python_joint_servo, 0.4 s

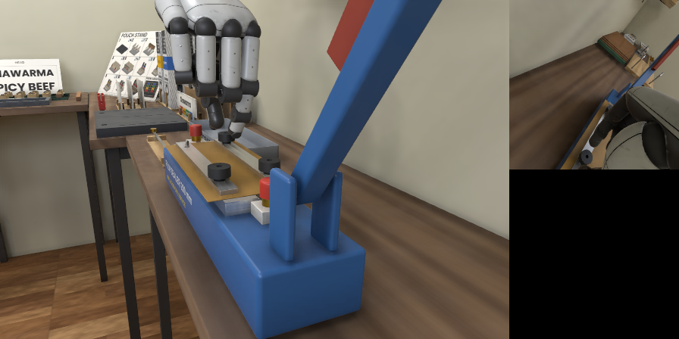R joints -12 5 89 -72 108 61, 572 -24 112, 0 0 -100, 15 -99 0, 18, tips 21 39 176, 21 94 178, 9 62 105, -14 57 94, -31 56 85. Torso joints 203. Base. Camera 411 -507 205, 37 88 -31, 92 -39 0
arm.servo_j([-0.218, 0.086, 1.551, -1.250, 1.894, 1.057])
arm.gripper.move(0.018)
arm.move_thumb(0.021, 0.039, 0.176)
arm.move_index(0.021, 0.094, 0.178)
arm.move_middle(0.009, 0.062, 0.105)
arm.move_ring(-0.014, 0.057, 0.094)
arm.move_little(-0.031, 0.056, 0.085)
torso.move(0.203)
base.move(0.000, 0.000, 0.000)

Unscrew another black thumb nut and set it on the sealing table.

arm.servo_j([-0.215, 0.108, 1.551, -1.257, 1.913, 1.101])
arm.move_index(0.021, 0.093, 0.177)
arm.move_middle(0.009, 0.062, 0.106)
arm.move_little(-0.030, 0.056, 0.085)
